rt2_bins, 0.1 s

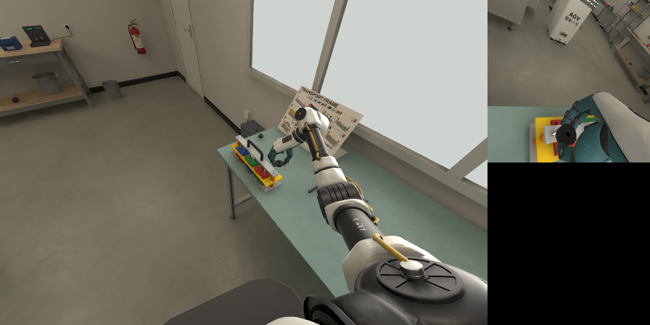R 531 -389 990, -1 1 -100, 43 90 0, 23, tips 15 29 124, 24 67 126, 6 68 125, -10 43 56, -22 42 51. Base. Head -22 45. Camera 68 -36 1558, 65 -26 -71, -37 -93 0

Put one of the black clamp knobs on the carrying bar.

0 129 132 128 128 128 133 234 128 128 128 128 128 128 128 128 128 128 128 128 128 128 128 128 128 128 128 128
